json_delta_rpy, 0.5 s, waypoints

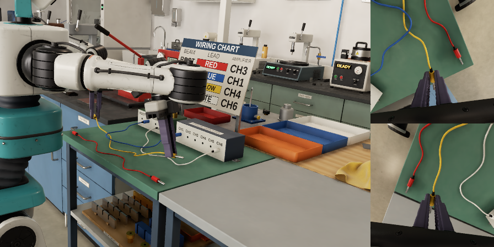R 407 -254 74, 8 -23 -97, 95 33 0, 12. L 426 252 74, 10 22 -97, -92 39 0, 12. Base. Camera -318 -1102 471, 65 71 -26, 75 -66 6

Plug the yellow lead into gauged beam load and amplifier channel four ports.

{"right": {"position": {"x": 76.5, "y": 45.0, "z": 6.1}, "rotation": {"roll": 0.0, "pitch": 0.1, "yaw": 34.2}, "grip": 0.00}, "left": {"position": {"x": 70.5, "y": -56.7, "z": 7.6}, "rotation": {"roll": 0.2, "pitch": -0.4, "yaw": -33.4}, "grip": 0.00}}
